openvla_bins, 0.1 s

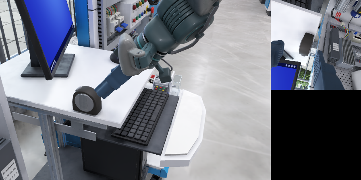R -73 0 563, -64 53 56, -31 49 -82, 70. Camera 512, 4 -85 -52

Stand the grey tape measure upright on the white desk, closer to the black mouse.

123 131 133 128 128 128 197
